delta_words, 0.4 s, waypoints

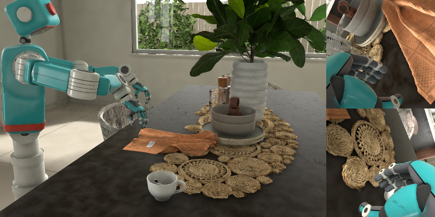R -88 335 1024, -2 99 -11, 94 -2 -33, 30, tips 9 11 82, 14 51 83, 2 51 83, -8 52 81, -18 53 72. L -98 338 1382, 2 100 0, -98 2 22, 30, tips 10 -11 82, 14 -51 83, 3 -51 83, -8 -52 80, -18 -53 72. Camera 480, 0 26 97, 100 0 0

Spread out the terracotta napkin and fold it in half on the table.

R left 52 up 2 away 124 tipaway 6 tipright 3 close 1t500500500m500500500l500499500 L right 7 up 2 away 3 ccw 1t500500500m500500500r500501500l500500500
